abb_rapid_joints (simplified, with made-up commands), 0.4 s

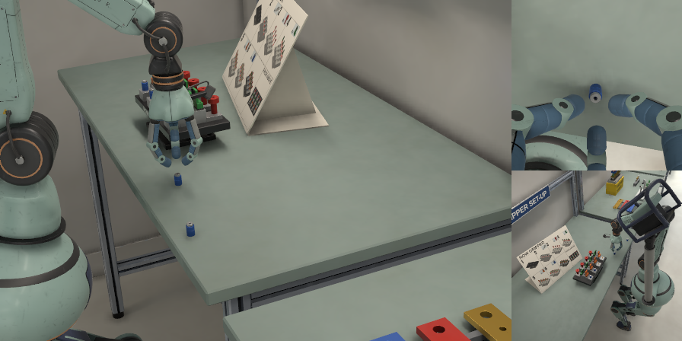R joints 16 -18 135 4 53 89, 241 -67 62, -1 0 -100, -29 -96 0, 25, tips 0 -21 147, 18 10 146, -18 10 147. Torso joints 154. Base. Camera -150 -1494 724, 33 84 -43, 92 -39 -6
MoveAbsJ [16.0,-18.0,135.0,4.0,52.5,88.8], v10, fine, tool0;
g_MoveTo 25.1;
Set_thumb [0.0,-20.7,146.5];
Set_index [17.6,10.2,146.5];
Set_middle [-17.9,10.2,146.7];
Set_torso [153.7];
Set_base [0.0,0.0,0.0];

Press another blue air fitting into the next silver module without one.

MoveAbsJ [15.6,-17.0,136.4,3.7,49.8,88.9], v40, fine, tool0;
Set_thumb [0.0,-20.3,147.0];
Set_index [17.3,10.0,146.4];
Set_middle [-18.2,10.0,146.4];
Set_base [-0.1,0.0,0.0];
